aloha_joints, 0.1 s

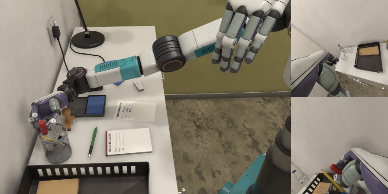R joints 54 42 0 23 117 -53 -18, 696 -540 124, 61 77 -19, 79 -61 6, 14, tips 14 31 122, 23 60 122, 6 59 123, -8 29 64, -17 31 56. L joints 115 3 -59 83 65 -115 69, 513 -89 482, 0 0 -100, -100 0 0, 93, tips 15 10 122, 21 -103 119, 4 -105 123, -13 -106 119, -28 -102 98. Torso joints 309. Camera 933 90 724, -57 -53 -63, -68 73 0
[2.007, 0.053, -1.033, 1.446, 1.140, -2.012, 1.204, 1.00, 0.015, 0.010, 0.122, 0.021, -0.103, 0.119, 0.004, -0.105, 0.123, -0.013, -0.106, 0.119, -0.028, -0.102, 0.098, 0.945, 0.729, -0.001, 0.394, 2.048, -0.925, -0.314, 0.15, 0.014, 0.031, 0.122, 0.023, 0.060, 0.122, 0.006, 0.059, 0.123, -0.008, 0.029, 0.064, -0.017, 0.031, 0.056, 0.309]

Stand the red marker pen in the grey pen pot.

[2.007, 0.053, -1.033, 1.446, 1.140, -2.012, 1.204, 1.00, 0.015, 0.010, 0.122, 0.021, -0.103, 0.119, 0.004, -0.105, 0.123, -0.013, -0.106, 0.119, -0.028, -0.102, 0.098, 0.943, 0.730, -0.002, 0.397, 2.048, -0.924, -0.311, 0.00, 0.014, 0.038, 0.120, 0.023, 0.058, 0.122, 0.006, 0.055, 0.122, -0.008, 0.029, 0.062, -0.016, 0.031, 0.058, 0.309]
